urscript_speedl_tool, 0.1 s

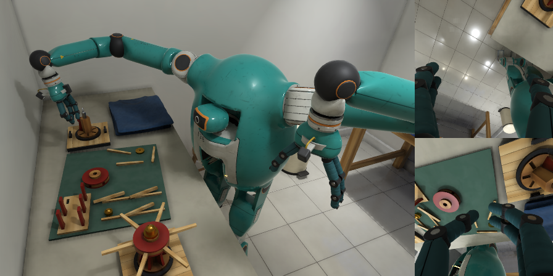R -501 597 969, 26 96 -3, -8 5 100, 14, tips 0 -16 145, 12 15 146, -12 15 147. L 230 426 462, 0 100 0, -75 0 66, 126, tips 0 75 145, 12 -74 147, -12 -74 147. Base. Camera 792, 2 57 82, 100 -4 0

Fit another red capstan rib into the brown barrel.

speedl(in_tool([-0.092, -0.237, 0.039, 0.24, 0.09, 0.71]), a=5) # right
rq_move(227) # right
set_thumb([0.000, 0.000, 0.000]) # right
set_index([0.000, 0.000, 0.000]) # right
set_middle([0.000, 0.000, 0.000]) # right
speedl(in_tool([0.000, 0.000, 0.000, 0.00, 0.00, 0.00]), a=5) # left
rq_move(0) # left
set_thumb([0.000, 0.000, 0.000]) # left
set_index([0.000, 0.000, 0.000]) # left
set_middle([0.000, 0.000, 0.000]) # left
set_base([0.000, 0.000, 0.00])
